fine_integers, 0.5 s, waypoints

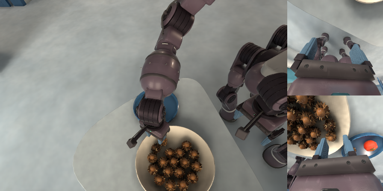R 708 -94 490, 1 1 -100, 42 -91 0, 43. L 453 78 584, 0 0 -100, 0 -100 0, 94. Camera 804 179 1113, -18 -59 -78, -88 46 -15
70784,-9421,48998,-30651,-6665,-101,4279,45261,7800,58354,31409,-2,-33,9400

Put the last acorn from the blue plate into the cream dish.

62175,-20559,47515,-31199,-2848,-420,5279,45251,7794,58340,31418,1,-38,9400
